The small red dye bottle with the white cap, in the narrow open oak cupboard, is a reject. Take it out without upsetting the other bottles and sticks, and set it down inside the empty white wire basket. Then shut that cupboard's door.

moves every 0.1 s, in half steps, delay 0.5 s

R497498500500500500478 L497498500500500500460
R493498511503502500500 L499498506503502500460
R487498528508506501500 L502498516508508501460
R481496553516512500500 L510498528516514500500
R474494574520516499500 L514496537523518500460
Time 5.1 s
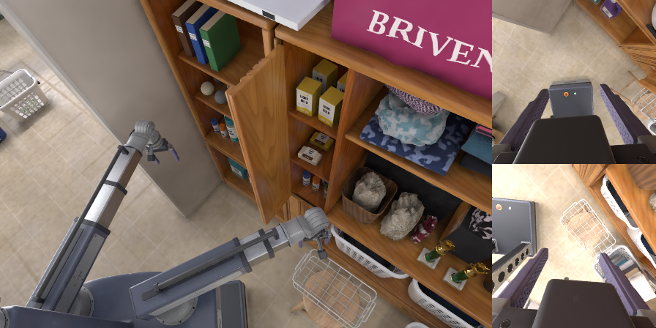C560 R518798336500600500600500508080e495735326 L369798435500600500600500508080e362735411

R470492590527520499500 L522492547527522499460
R470488598530522499500 L527488550529526498460
R474484599532522498500 L535484551530526496460
R478480601532524495500 L541480549532526495464
R482476596532524495500 L546476545531526494500
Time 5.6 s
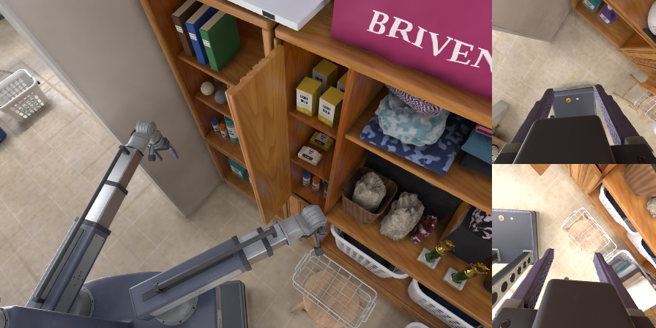C560 R516798343500600507600500503058e494735327 L371797439500600507600500502059e363735411

R486472592532524495500 L551472542532528492500
R491468586532522492500 L558470538531526491500
R495464583531522491500 L563466534530526489500
R497462577530524489500 L564464529528526488500
R501458573530524489500 L565460525530526486500
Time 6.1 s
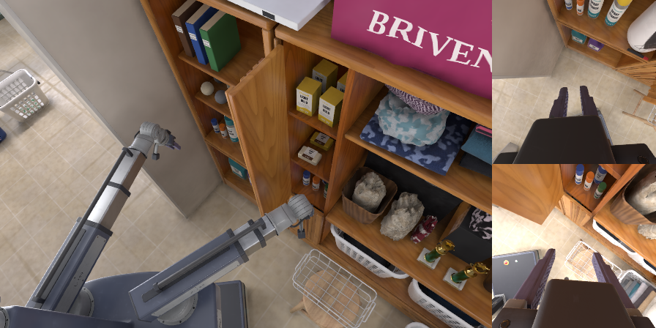C560 R510795367506595531599500483058e485735334 L380794451506595532598500480014e366735408

R505456565530522486500 L570456518529526485500
R507452561530522486500 L574454513528528483500
R508450555529522485500 L573452506528528483500
R510448548528522483500 L574448500526526482500
R509448541526522485500 L576446493525526480500
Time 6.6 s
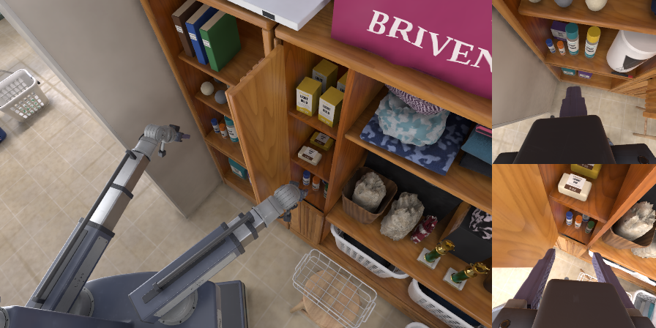C560 R509787388521583552593500463058e477735340 L395787460524583551591500458000e370735405

R509450534523520484500 L577442488524526479500
R510456525519516485500 L575442482524526479500
R508460519516512488500 L573440476523526477500
R506466513513510490500 L573436470521528475500
R502474509509508493500 L571436464520528474500
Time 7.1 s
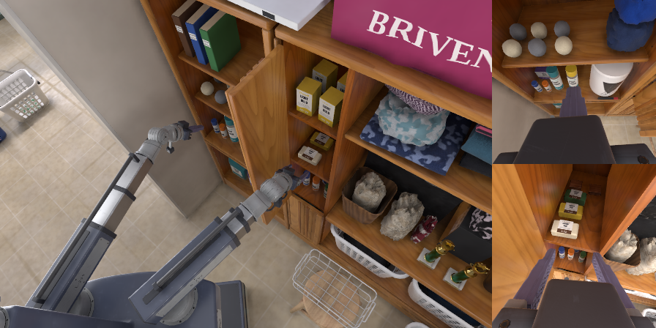C560 R511776403541565564584500446058e468735345 L414776462547565560579500438000e374735402

R499482506506504495500 L566434458519528475500
L561432452517526474500
L557430447516526472500
L557428443516528472500
L551428439515528470500
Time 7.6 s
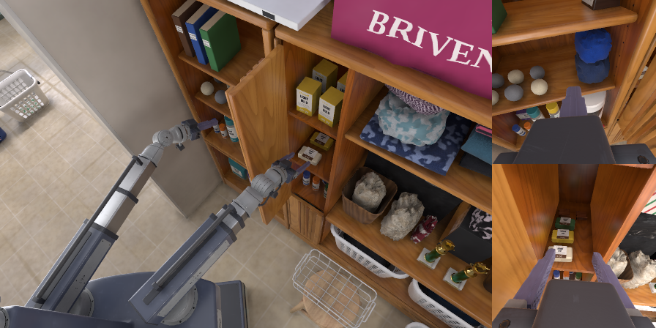C560 R514766408556550566576500435058e461735349 L435760455573540556560500420000e378735398

L545428434512528470500
L538428432511528469500
L531428430511528469500
L525428429509528470500
L521428427508526468500
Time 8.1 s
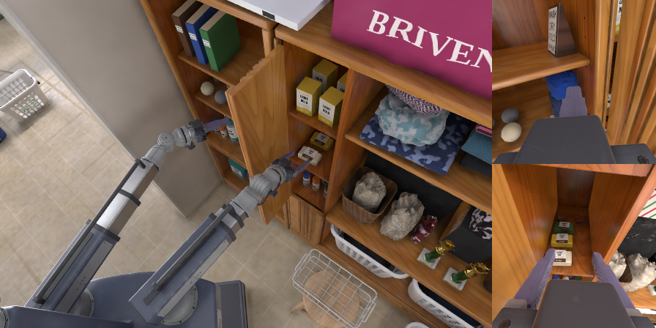C560 R514765409557548567576500435058e461735349 L449746444589517543543500410000e381735395

L514432430506526469500
L506436434503524472500
L502446445501522476500
L500454452501518479500
L497464464502514483500
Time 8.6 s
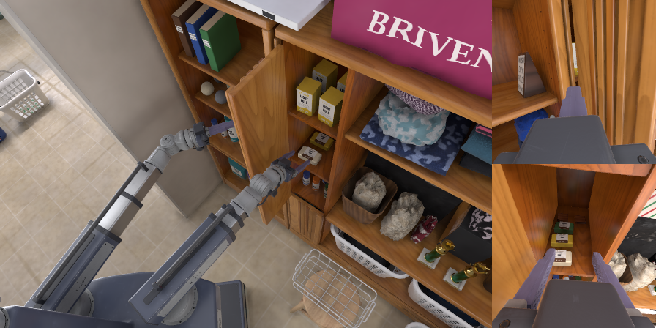C560 R514765409557548567576500435058e461735349 L458729427597490521521500402000e384735392

L495472474500510487500
L495482484501506492500
hold
hold
hold
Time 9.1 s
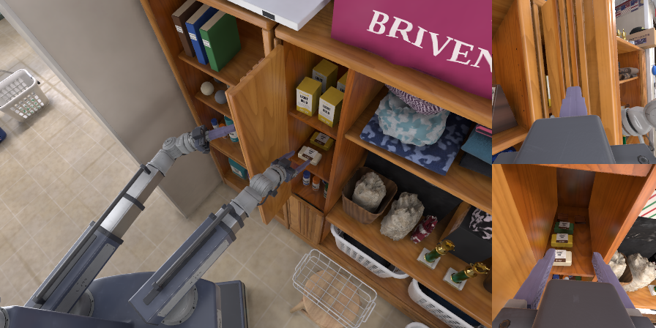C560 R514766409557549567576500435058e461735349 L460716412595469503503500400000e387735389

hold
hold
L494496499
hold
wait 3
R497502500 L497502500
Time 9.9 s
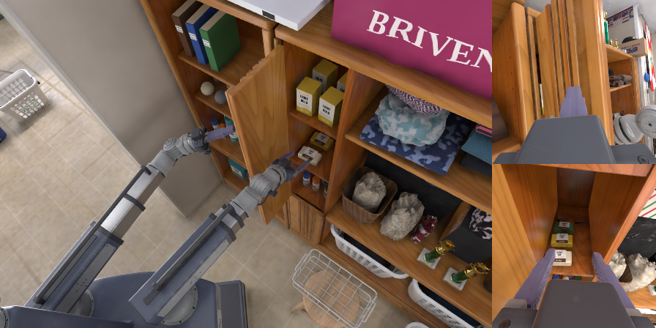C560 R514766409557549567576500435058e461735349 L460713409594465500500500400000e388735388

R497508500e497512500 L497510500e500512503
R497518500e497520500 L497518500e500520503
R497526500e497528500 L497526500e500528503
R497534500e497536500 L497534500e500536503
R497540500e500542500 L497542500e500542503
R497548500e500546500 L497548500e498546501
R497554500e501548502 L497554500e497548502
R499558498e502548503 L497558500e497548502
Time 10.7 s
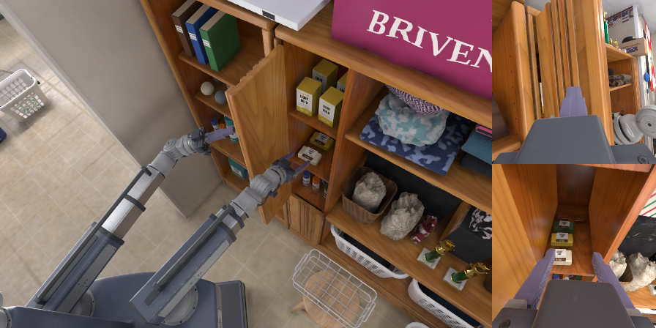C560 R514767409557549567576500435058e461737349 L459715409594465500500500400000e387737388

R499556498e502548503 L497556500e497548502
R497554500e501548502 L497554500e498548501
R497550500e498548501 L497550500e500548503
R497548500e498548501 L497550500e500548503
R497552500e498548501 L497552500e500548503
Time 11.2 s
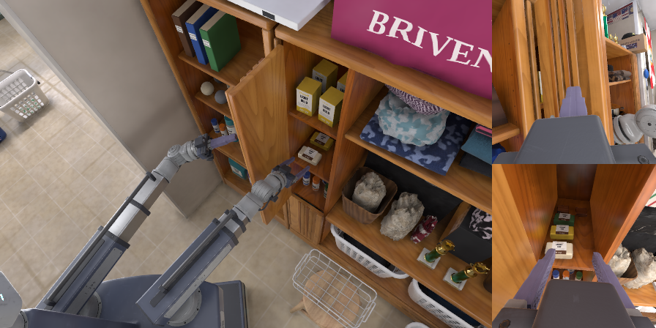C560 R513779409556549566576500435058e461748349 L459726409594465500500500400000e387748388

R497552500e500548503 L497552500e500548503
R497552500e501548502 L497552500e500548503
R497550500e500548500 L497552500e500548503
R499548498e500548500 L497548500e501548502
R499548498e500548500 L497548500e501548502
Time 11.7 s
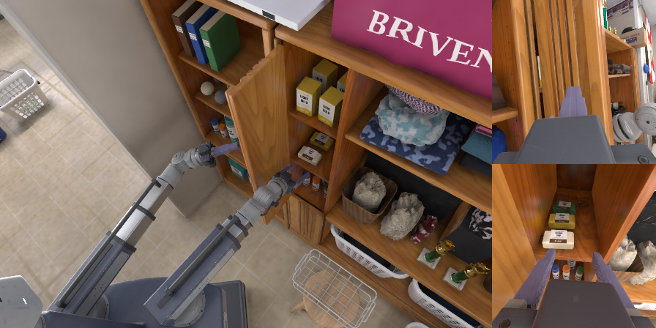C560 R514792409556550566576500435058e461760349 L459739409594466500500500400000e387760388

R497550500e500548503 L497550500499502496500e501548502
R498552501e500548503 L497552500e500548503
R498552501e500548503 L497552500e500548500
R499550498e500548500 L497550500e500548500
R497550500e498548501 L499550498e502548499
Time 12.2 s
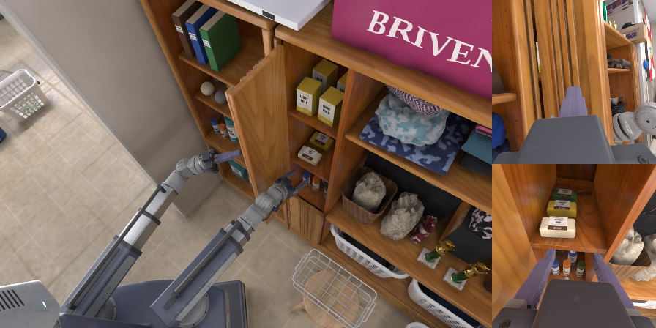C560 R513804409556550566576500435058e461773349 L459752410594466500500500400000e387773388

R497550500e498548501 L498550501e500548500
R497552500e500548503 L498552501e500548500
R499550498e500548500 L497550500e499548498
R499550498e500548500 L497550500e499548498
R497550500e498548501 L497550500e499548498
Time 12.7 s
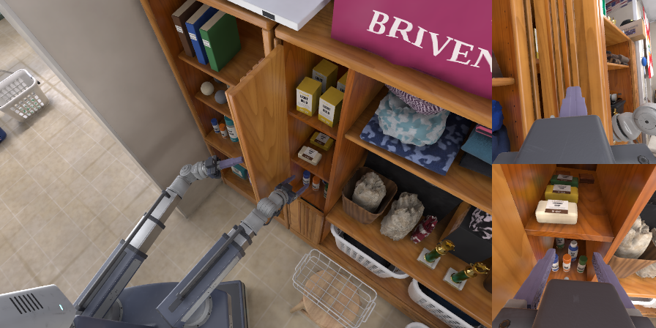C560 R514818409556550566576500435058e461788349 L459765409594466499499500400000e387788389

R497552500e500548503 L497552500e499548498
R498552501e500548503 L497552500e499548498
R500550500e501548502 L497550500e499548498
R497550500e498548501 L497550500e499548498
R497548500e497548500 L499548498e500548497
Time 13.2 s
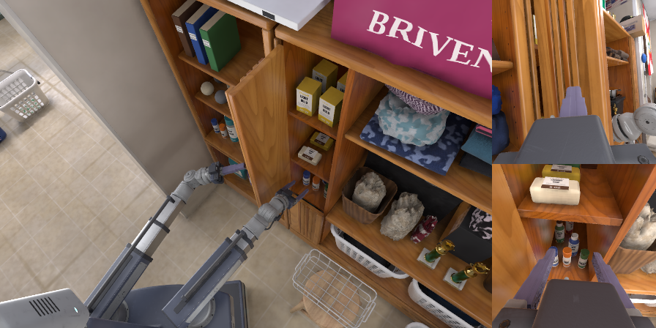C560 R514829409556550566576500435058e461798349 L459777409594466499499500400000e387798389

R497542500e497548500 L499544498e502548499
R499534498e498544497 L497536500e502544499
R499524498e499532498 L497526500e502532499
R498514501e498520501 L497514500e500520500
R498506501e500510503 L498506501e502510499
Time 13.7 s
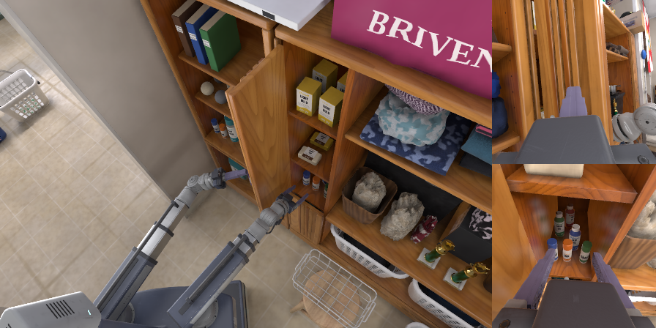C560 R513843409556550566576500435058e461813349 L459790410594466499499500400000e387813389

hold
hold
hold
R499498498 L497500500
R499506498e498510501 L497508500e500510497
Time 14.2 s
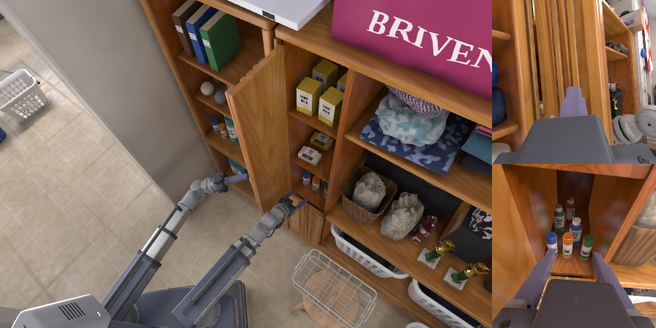C560 R513850409557548567576500435058e461819348 L459798409594465499499500400000e387819389

R497522500e498524501 L497522500e500524497
R498538501e498540501 L499538498e500540497
R498552501e501546504 L499552498e499546498
R499558498e502548503 L497558500e496548498
R497556500e500548503 L497556500e497548500
R497552500e500548503 L497552500e499548498
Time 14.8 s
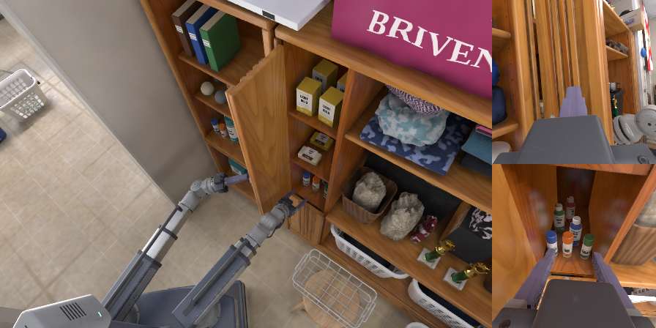C560 R514851409557548567576500435058e461820348 L459799410594465499499500400000e387820389

R498552501e500548503 L499552498e499548498
R499550498e500548500 L498550501e500548500
R499550498e500548500 L498550501e500548500
R499544498e497548500 L497546500e502548499
R498532501e496542498 L497532500e502542499
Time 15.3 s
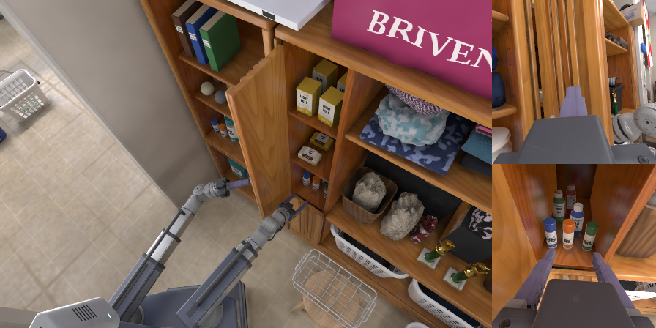C560 R513864409556550566576500435058e461832349 L459812409594466499499500400000e387832389

L499516498
hold
hold
hold
hold
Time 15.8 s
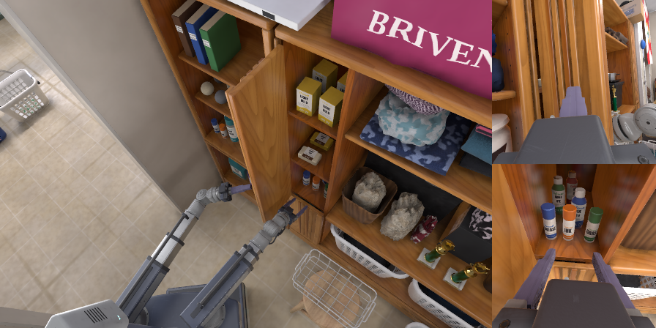C560 R513876409556549566576500435058e461844349 L459824410594466499499500400000e387844389

R511494514502500499500
R523488533505500496500
R539480553508500494500
R548476567508500491500
R554472577510500490500
R557470582511500491500
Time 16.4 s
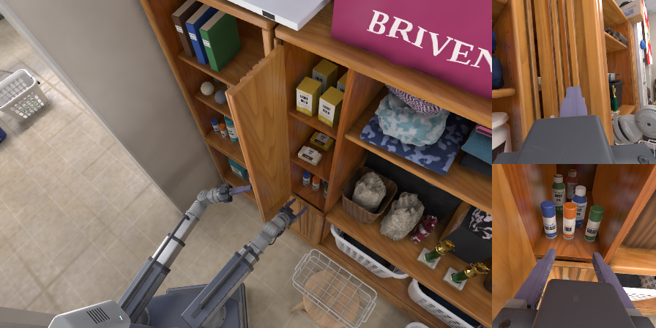C560 R514877409557548567576500435058e462847349 L459825409594465499499500400000e387847389

R559468584513498490500
R559468584513498490500
R556468583510500490500
R556468583511500491500
R554466585513498490500
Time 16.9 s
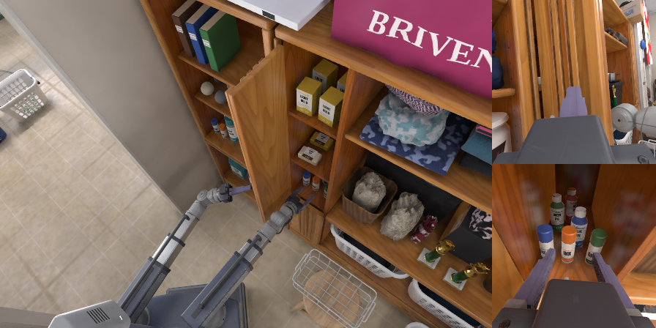C560 R525873424559541569576500435058e470847360 L459825409594465499499500400000e387847389

R553466583513498490500
R551466584510500490500
R551468587511500491500
R551470587511500491500
R551474584509500493500
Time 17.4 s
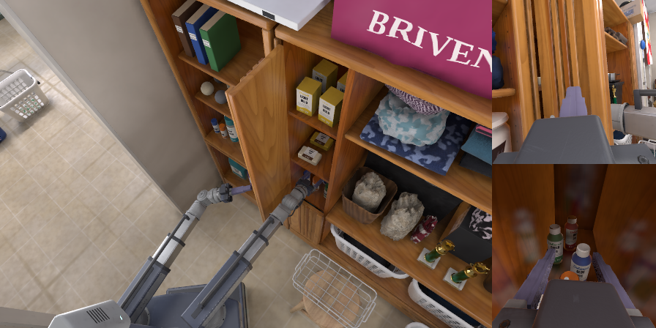C560 R540866446561530573577500436058e484847379 L459825409594465499499500400000e387847389

R549482584
R546490581
R539500569498500501500
R533508555495500504500
R524514540494500505500
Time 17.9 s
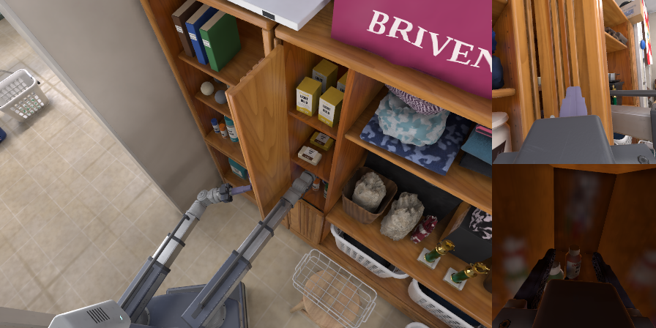C560 R554859467563519576577500436058e497847399 L459825410594465499499500400000e387847389

R517514528494500505500
R507508515
hold
hold
hold
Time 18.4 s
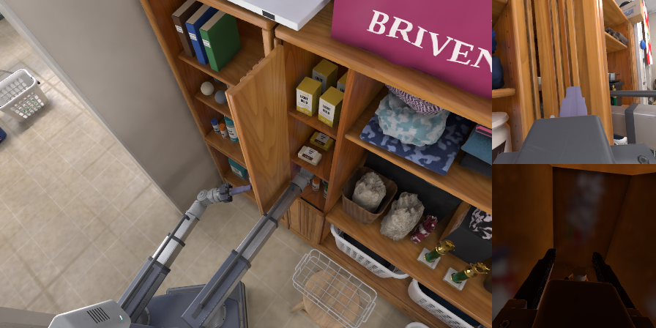C560 R565859485563519576577500436058e509847417 L459825410594465499499500400000e387847389

R507508505497502502500
R514518514492504506500
R519526518489504509500
R518528514489506509500
R519530505489508511500
R518534501487510513500
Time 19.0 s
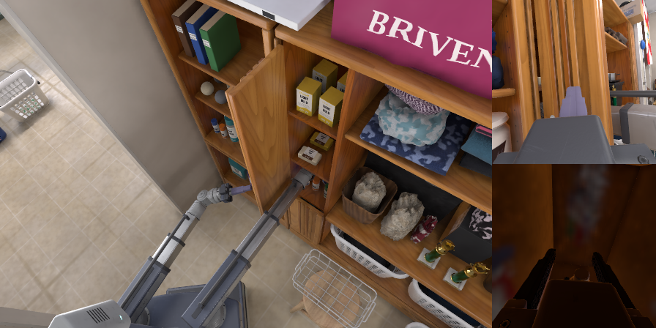C560 R567862488562523575577500436058e512847422 L459825410594465499499500400000e387847389

R515536493486510514500
R511536489486510514500
R506532485487510513500
R504526486490508510500
R501514492494504505500
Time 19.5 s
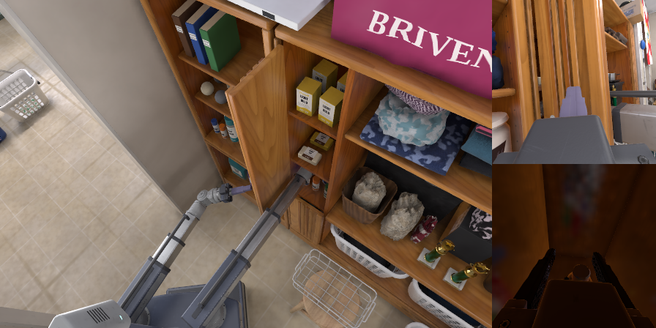C560 R571869491564535569573500432058e515847428 L459825410594465499499500400000e387847389

R499504496497502502500
hold
R499496498500500500460
R499496498500500500460
R499496498502500499460
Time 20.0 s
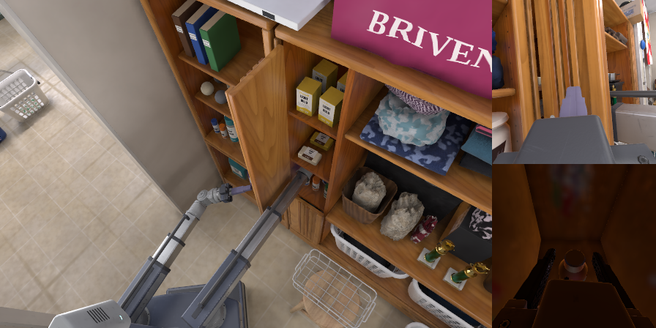C560 R574877489564548560568500427058e518847431 L459825410594465499499500400000e387847389

hold
R498496501500500500460
R500494500500500500460
R499494498500500500466
hold
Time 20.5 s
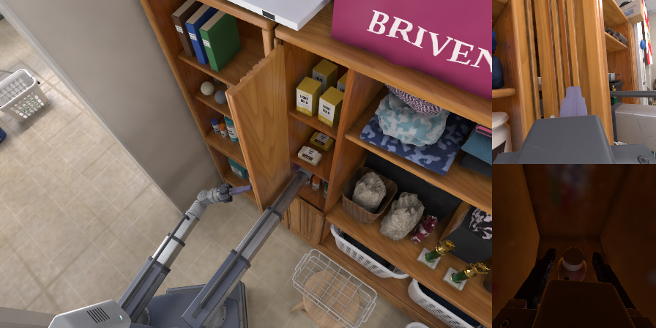C560 R574878488564549559568500426052e518847431 L459825410594465499499500400000e387847389

R499496498
R504488502502500496500 L497496500
R508476507507500492500
R513458510512500486500
R516444510516500482500
R519428511523500477500
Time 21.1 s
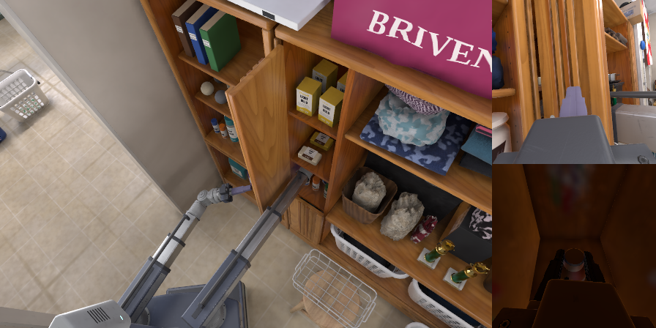C560 R574878488564548559568500426030e518847431 L459825410594465499499500400000e387847389

R519418511525502473500
R516416510525502473500
R511420507523500474500
R507432502519500479500
R504442499516500482500
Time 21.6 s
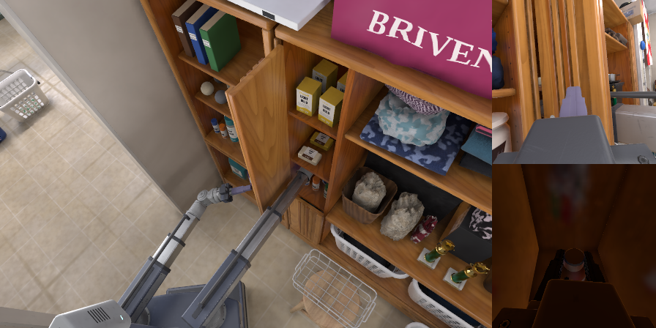C560 R577872490568539562568500426030e518847431 L459825410593464499499500400000e387847389

R502450499514500486500
R502454499513500487500
R500458497511500489500
R500460497508500488500
R499464496510500490500
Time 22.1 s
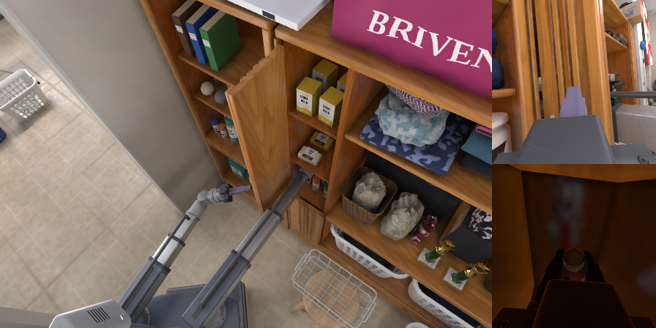C560 R581853492574509567567500426030e519847431 L459825410593464499499500400000e387847389

R498464497508500491500
R496466495508502491500
R496470495508502491500
R496480498
hold
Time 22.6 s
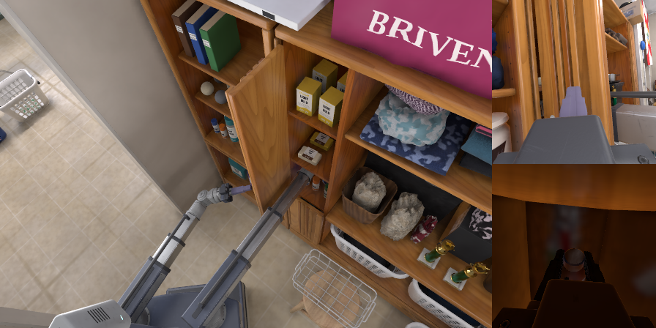C560 R581845492574496567567500426030e519847431 L459825410593464499499500400000e387847389

R499492498
R499492498
hold
hold
hold
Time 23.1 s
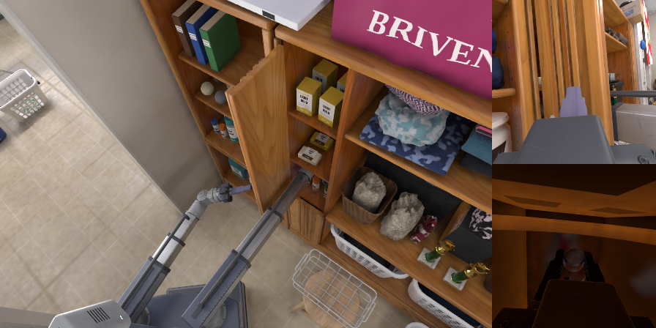C560 R581840492574488566567500425030e519847431 L459825410594465499499500400000e387847389

R485492481502498499500
R470490462502498496500
R456490438
R448492424502502499500
R444492409
R443492402502502499500
R444492397502504499500
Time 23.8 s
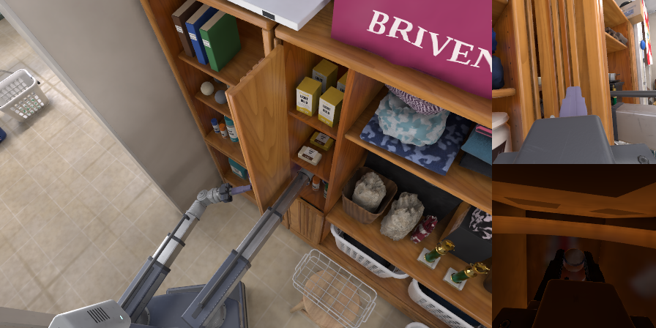C560 R581839491574487566567500426030e519847430 L459825410594465499499500400000e387847389

R447494397
R445494398500504500500
R443494399
R437494404
R434494407
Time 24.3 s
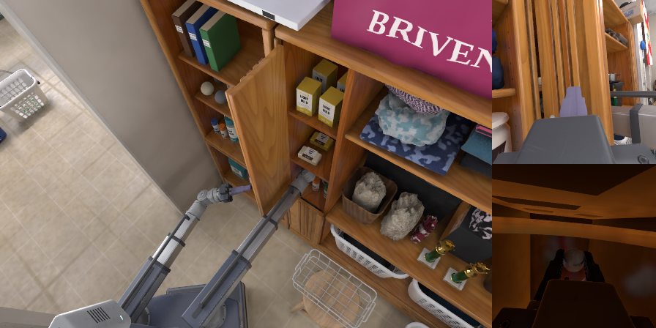C560 R568839472574486566567500425030e506847411 L459825410594465499499500400000e387847389

R428492409502502499500
R426492410
R425494414
R425498414500500500500
R425510419495498504500
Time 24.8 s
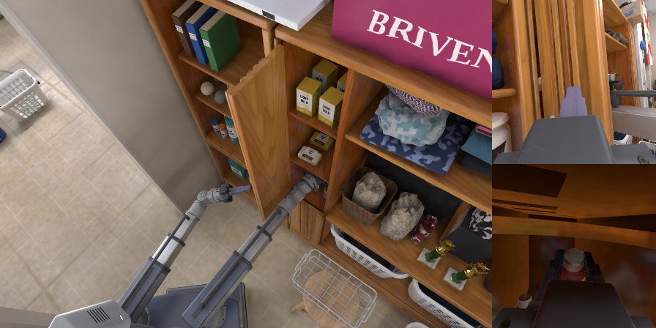C560 R554839446576487564565500424030e491847387 L459825410594465499499500400000e387847389

R430524425492498509500
R446530441489498511500
R460532455489500511500
R476532466490502513500
R484532467490502513500
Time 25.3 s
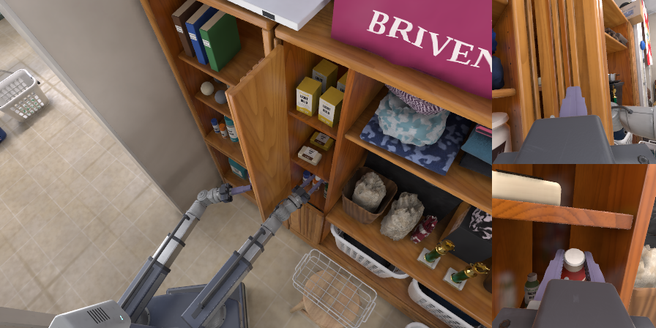C560 R534840422576487564564500423030e468847361 L459825410594465499499500400000e387847389

R493536462488504514500
R504542453487508516500
R524548437486516518500
R544552420485524520500
R556546407486530518500
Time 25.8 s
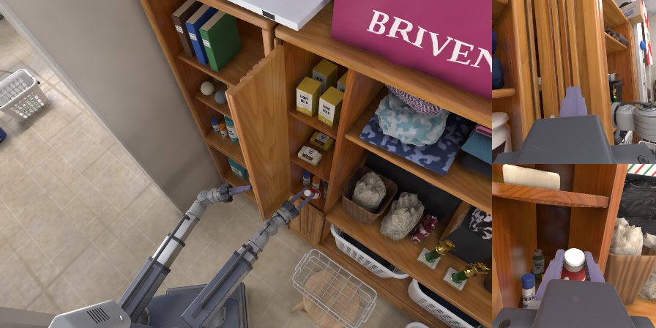C560 R524848409576501564564500424030e459847349 L459825410594465499499500400000e387847389

R561538403490534516500
R563530399493536513500
R563526396494536512500
R561522393497536512500
R556518394499538511500
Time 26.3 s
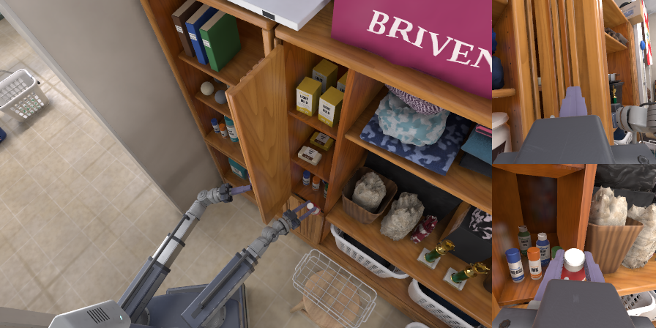C560 R528859396581518555556500417029e459847343 L459825410594465499499500400000e387847389

R551516391499538508500
R547516389499540508500
R542514385499538508500
R538514386499540508500
R532514383502540509500
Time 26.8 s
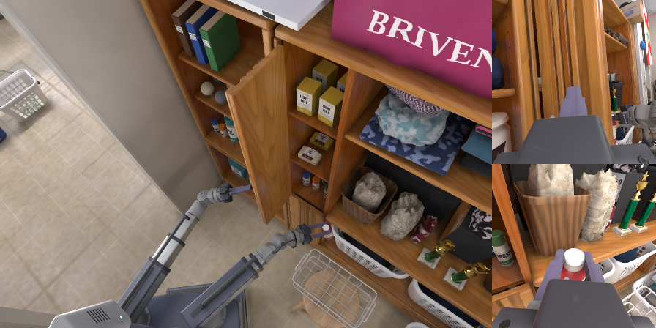C560 R544868370590532528530500405029e467847337 L459825410594465499499500400000e387847389

R526512385502540509500
R520510393501536507500
R513510403501534507500
R508508417502530506500
R504506431502524503500
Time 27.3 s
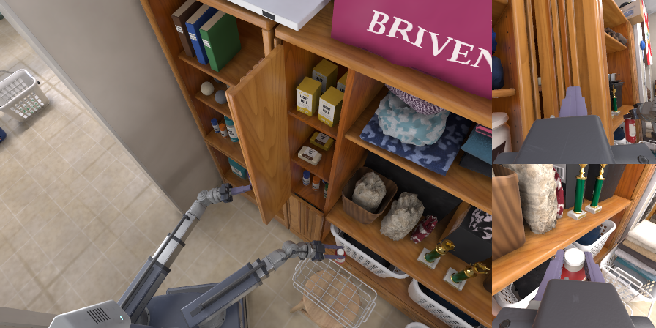C560 R556873339591541494493500400029e479847330 L459825410594465499499500400000e387847389

R501502446502518503500
R499500460501514502500
R498498478
hold
hold
